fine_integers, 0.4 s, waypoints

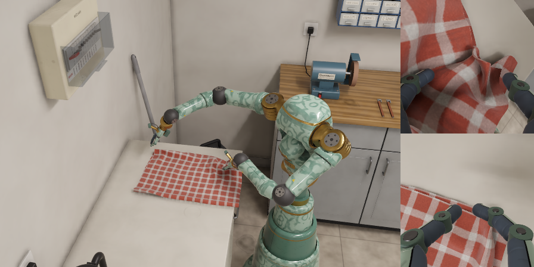R 460 -512 982, 49 -26 -83, -47 -88 0, 8, tips 0 -10 96, 0 9 97. L 211 -241 919, -22 -70 -68, -95 0 31, 53, tips 0 34 97, 0 -31 97. Camera 1179 923 2169, -46 -67 -58, -82 57 -1
46025,-51161,98172,27911,-6976,8498,771,0,-951,9647,0,910,9677,21086,-24114,91909,17704,-15591,4087,5346,0,3364,9675,0,-3072,9661

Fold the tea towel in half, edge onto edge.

46039,-51179,98159,27911,-6975,8496,742,0,-908,9672,0,898,9695,21569,-24060,91815,17721,-15602,4073,6331,0,3381,9674,0,-4037,9630
